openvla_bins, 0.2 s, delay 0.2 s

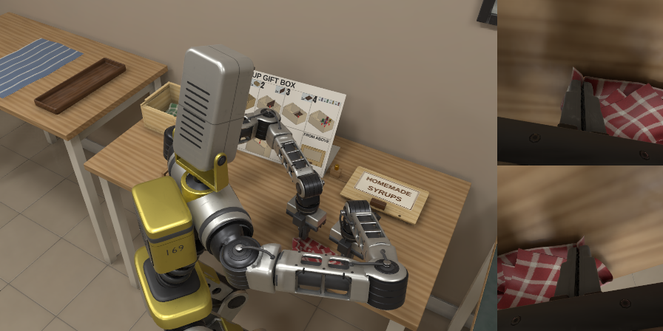R 282 275 1357, 0 74 67, 76 44 -48, 2. L 168 210 1430, 0 74 67, 75 44 -49, 2. Base. Camera 1150, 0 -74 -67

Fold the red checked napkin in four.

128 111 118 132 128 123 0 127 112 117 131 128 123 0 128 128 128
